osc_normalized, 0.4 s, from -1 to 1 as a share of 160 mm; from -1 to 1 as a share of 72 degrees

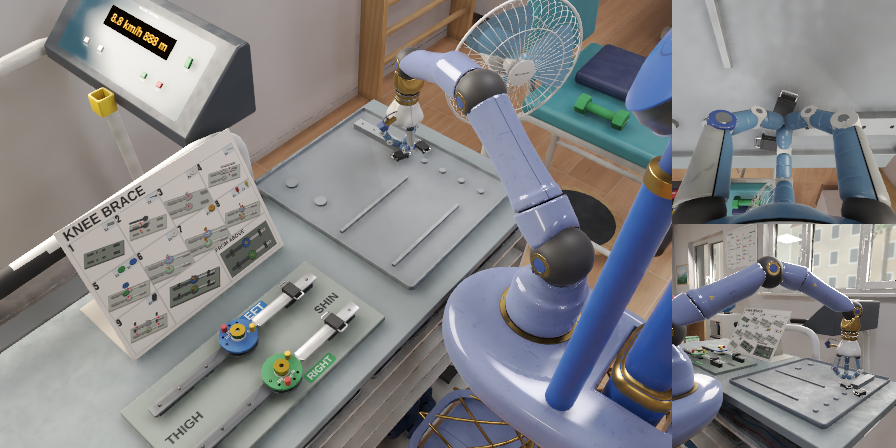R 596 -264 42, 0 1 -100, 85 -53 0, 4, tips 0 -10 133, 8 5 133, -9 5 133. Base. Camera -133 875 1138, 44 -53 -72, -76 -65 1

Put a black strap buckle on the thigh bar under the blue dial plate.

[-0.014, 0.000, -0.062, 0.000, 0.000, 0.000, 0.94, 0.000, 0.000, 0.000, 0.000, 0.000, 0.000, 0.000, 0.000, 0.000, 0.000, 0.000, 0.000]
